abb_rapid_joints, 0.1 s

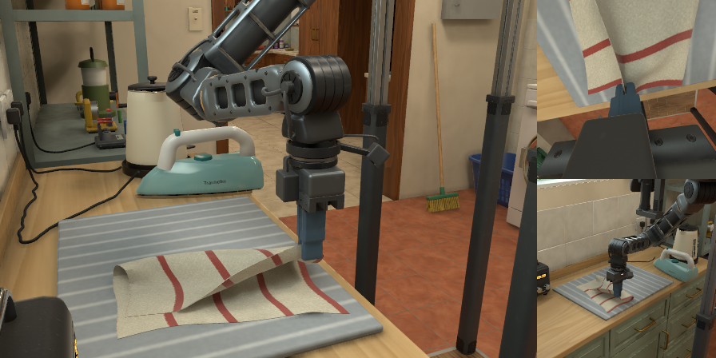R joints 27 47 -113 127 43 -101 107, 515 253 72, 0 -1 -100, -5 -100 1, 2. Torso joints 483. Camera 794 808 370, -35 -89 -30, -93 37 0
MoveAbsJ [27.3,46.8,-112.5,127.0,43.2,-101.2,107.1], vmax, fine, tool0;
g_MoveTo 2.1;
Set_torso [483.5];

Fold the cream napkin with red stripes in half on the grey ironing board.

MoveAbsJ [26.9,46.7,-112.4,126.8,43.2,-100.9,107.2], vmax, fine, tool0;
g_MoveTo 4.8;
